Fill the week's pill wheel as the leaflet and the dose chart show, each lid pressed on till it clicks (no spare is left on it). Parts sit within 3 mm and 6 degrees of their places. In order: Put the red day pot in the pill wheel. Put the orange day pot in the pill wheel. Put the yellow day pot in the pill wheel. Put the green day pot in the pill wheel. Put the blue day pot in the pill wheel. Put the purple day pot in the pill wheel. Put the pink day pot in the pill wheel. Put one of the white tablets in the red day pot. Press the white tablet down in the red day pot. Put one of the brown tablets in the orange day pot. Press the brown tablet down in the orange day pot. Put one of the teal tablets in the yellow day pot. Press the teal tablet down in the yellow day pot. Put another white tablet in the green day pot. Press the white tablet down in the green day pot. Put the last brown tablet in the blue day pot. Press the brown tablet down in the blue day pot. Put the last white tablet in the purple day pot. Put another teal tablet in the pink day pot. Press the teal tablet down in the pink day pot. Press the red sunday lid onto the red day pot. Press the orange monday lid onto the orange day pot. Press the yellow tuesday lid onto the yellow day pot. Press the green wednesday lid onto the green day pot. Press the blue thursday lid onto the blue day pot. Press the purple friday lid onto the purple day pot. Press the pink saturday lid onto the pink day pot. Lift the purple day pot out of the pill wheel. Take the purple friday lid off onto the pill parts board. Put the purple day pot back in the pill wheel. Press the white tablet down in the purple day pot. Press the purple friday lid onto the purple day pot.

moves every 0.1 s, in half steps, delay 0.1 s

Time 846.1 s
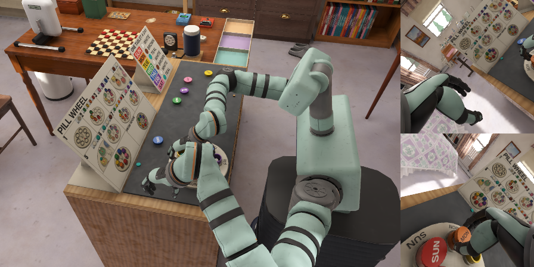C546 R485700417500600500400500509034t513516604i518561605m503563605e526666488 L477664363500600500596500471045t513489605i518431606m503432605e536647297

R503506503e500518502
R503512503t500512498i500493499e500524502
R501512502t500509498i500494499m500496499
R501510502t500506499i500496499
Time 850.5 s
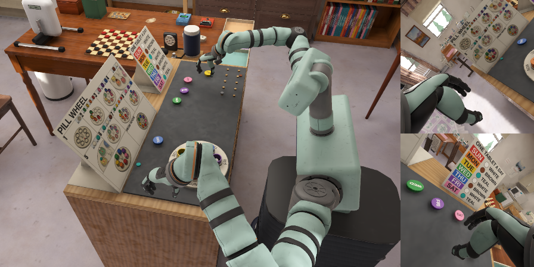C546 R507697546500600500416500554047t512510605i518569605m503569605e601654545 L477664363500600500596500471045t513489605i518431606m503432605e536647297

R516528570502508500500
R512528550502506500500
R508524533
R506516518502502500500
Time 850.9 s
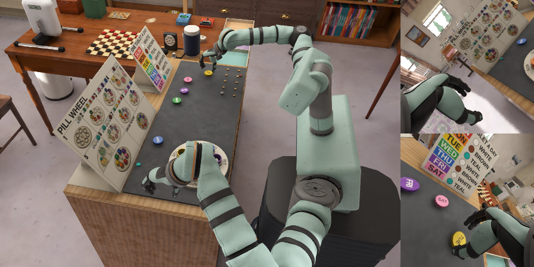C546 R510703562500600499419501559047t512510605i518569605m503569605e604653545 L477664363500600500596500471045t513489605i518431606m503432605e536647297

R504506507
hold
hold
hold
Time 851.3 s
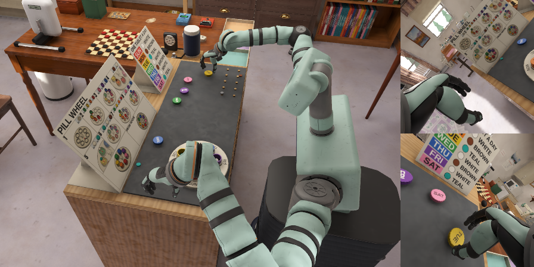C546 R511705565500600500420500560047t512510605i518569605m503569605e604653545 L477664363500600500596500471045t513489605i518431606m503432605e536647297

hold
R500498498
R501498496
hold
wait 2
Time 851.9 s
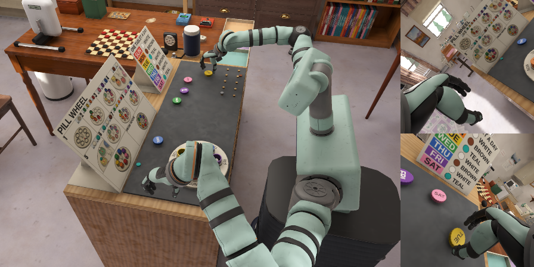C546 R511706564500600500420500560047t512510605i518569605m503569605e604653545 L477664363500600500596500471045t513489605i518431606m503432605e536647297

R499510498
R497522497t500504500i500497500m500497500
R499522498t500506500i500495500m500495500
R500514498
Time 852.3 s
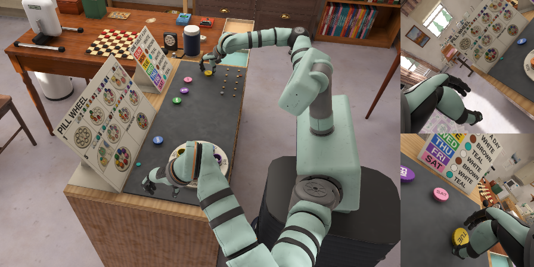C546 R510709564500600500420500560044t512511605i518568605m503568605e603655545 L477664363500600500596500471045t513489605i518431606m503432605e536647297

R502506499t500505500i500495500m500495500
Rm500499500
Rt502519496i499488498m501494499
Rt503533488i499479494m501489497
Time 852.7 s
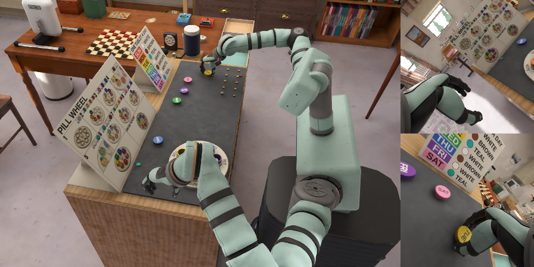C546 R510711564500600500420500560036t512515605i518563605m503564605e603655545 L477664363500600500596500471045t513489605i518431606m503432605e536647297

R500494498t504534487i499478493m501488496
R501480496t503529490i499479494m500487497
R500462492t502523493i499483496m500490498
R499452479500498500500t501517495i499487497m500492498
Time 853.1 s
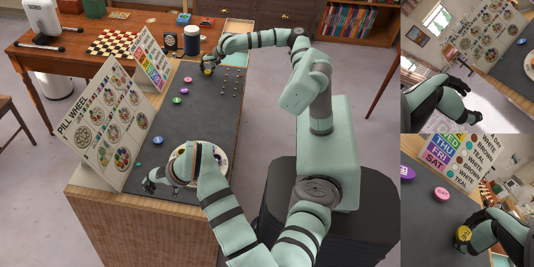C546 R510708564500600500420500560032t513519604i518562605m503563605e603655545 L477664363500600500596500471045t513489605i518431606m503432605e536647297

R496448464500496500500t500513497i499490498m501494498
R493452447500494500500t500509498i499493499m501495499
R488458431500492500500t500507499i500495499m501496499
R484468414500488500500t500506499i500496499m500497499
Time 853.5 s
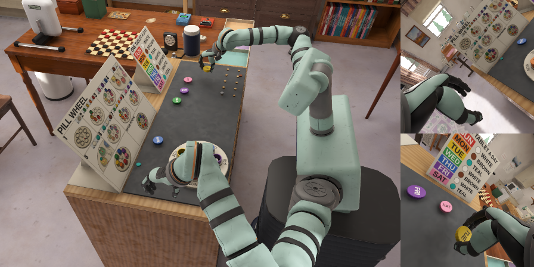C546 R508698554500600500418500557033t513517604i518562605m503563605e603653545 L477664363500600500596500471045t513489605i518431606m503432605e536647297

R481478401500488500500t500505499i500497499
R482488397498488500500t500508499i500496499
R480494396498486501500t500511498i499494499m500496499
R481496394500486502500t501517496i499490498m501494498e442530500
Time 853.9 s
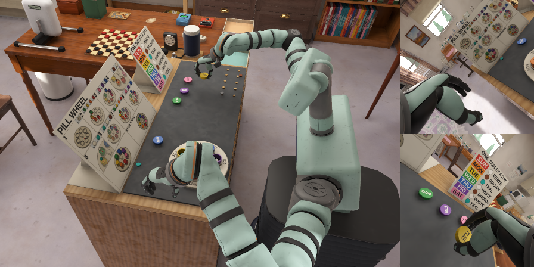C546 R504695533500600500413500549034t512516604i518562605m503563605e597657546 L477664363500600500596500471045t513489605i518431606m503432605e536647297

R483498395500488500500t501519496i499488498m501493499e433524496
R483496395498488500500i500489498e424526490
R481496394498486500500t501518496
R480498396500486500500t501515497i499490498
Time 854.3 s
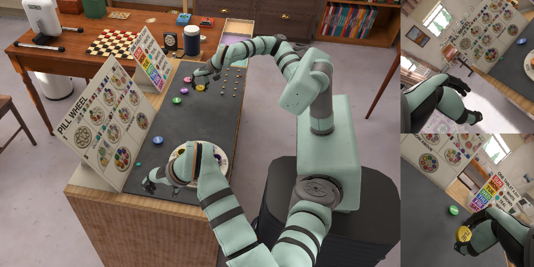C546 R499695507500600500408500539033t512517604i519561605m503563606e578664544 L477664363500600500596500471045t513489605i518431606m503432605e536647297

R480498396500488500500t501512498i499492499m500495499
R483496395500488500500t501510498i499494499
R483496395500486502500t501508499i499495499m500496499
R482496397498486501500t501507499i500496499m500497499
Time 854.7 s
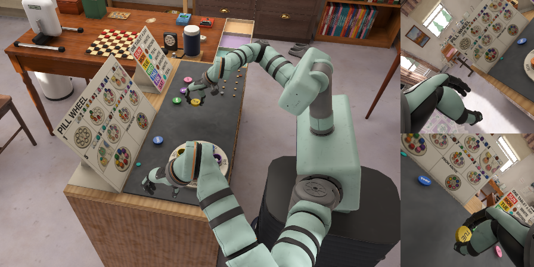C546 R495695487500600501405500532033t512517604i518561606m503563606e565666538 L477664363500600500596500471045t513489605i518431606m503432605e536647297

R482496397498486500500t500506499i500497499
R483498395500488500500t500506499
R482498397500488502500t500508499i499496499
R484496397498486501500t501511498i499494499m501496499e435508430
